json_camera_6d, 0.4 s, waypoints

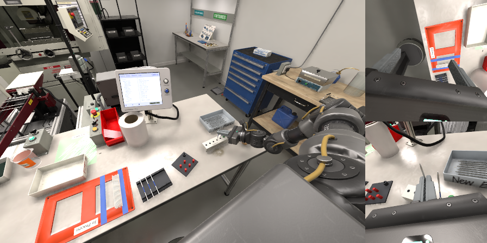R 224 64 819, -76 -11 64, 58 -56 59, 2. L -535 252 277, 0 72 69, -2 -69 72, 110. Base. Camera 722, 0 -73 -69
{"right": {"position": [0.224, 0.064, 0.819], "rotation": [-0.291, -0.822, -0.489, 0.583, -0.558, 0.591], "gripper": 0.002}, "left": {"position": [-0.535, 0.252, 0.277], "rotation": [-1.000, 0.016, -0.010, -0.018, -0.692, 0.721], "gripper": 0.110}, "base": [0.000, 0.000, 0.000]}

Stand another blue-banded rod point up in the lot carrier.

{"right": {"position": [0.223, 0.072, 0.828], "rotation": [-0.291, -0.821, -0.490, 0.584, -0.559, 0.589], "gripper": 0.000}, "left": {"position": [-0.535, 0.252, 0.277], "rotation": [-1.000, 0.016, -0.010, -0.018, -0.692, 0.722], "gripper": 0.110}, "base": [0.000, 0.000, 0.000]}
